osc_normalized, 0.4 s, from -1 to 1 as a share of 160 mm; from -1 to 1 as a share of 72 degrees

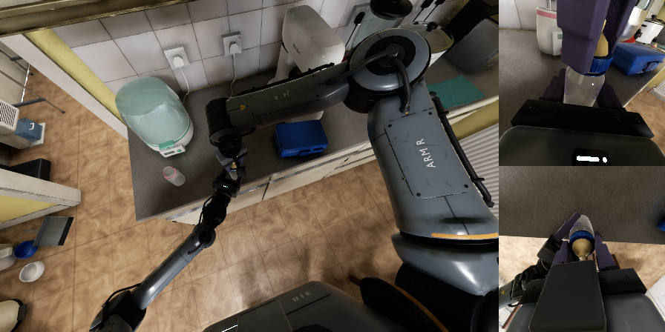R 469 -46 116, 0 0 -100, 26 -97 0, 46. L 483 -55 54, 77 -63 -13, -63 -77 0, 56. Base. Camera 214 -19 703, 36 -13 -92, -33 -94 0

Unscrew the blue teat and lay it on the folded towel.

[-0.002, 0.004, 0.001, 0.002, 0.003, 0.509, 0.23, 0.000, 0.000, 0.000, 0.000, 0.000, 0.000, 0.02, 0.000, 0.000, 0.000]
